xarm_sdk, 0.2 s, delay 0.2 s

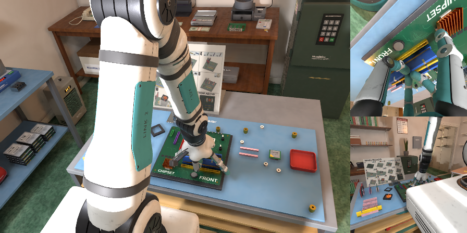R 467 -38 64, 27 -1 -96, 96 -1 27, 5, tips 0 -9 132, 89 -30 145, 6 9 133, -7 9 134, -96 -31 142. Base. Camera -115 -197 792, 70 28 -65, 29 -95 -10
arm.set_servo_cartesian([467.2, -38.0, 64.0, 164.6, 0.3, 89.5])
arm.set_gripper_position(26)
arm.move_thumb(0.0, -9.2, 132.2)
arm.move_index(88.9, -29.9, 145.5)
arm.move_middle(6.0, 9.1, 133.4)
arm.move_ring(-6.6, 9.1, 133.8)
arm.move_little(-96.3, -31.4, 142.3)
base.move(0.0, 0.0, 0.0)

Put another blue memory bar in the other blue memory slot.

arm.set_servo_cartesian([467.5, -38.7, 70.6, 164.2, 0.6, 89.2])
arm.set_gripper_position(0)
arm.move_thumb(0.0, -2.1, 127.1)
arm.move_index(89.1, -28.9, 145.6)
arm.move_middle(1.0, -0.9, 124.4)
arm.move_ring(-3.1, 2.1, 128.7)
arm.move_little(-96.2, -31.3, 142.3)
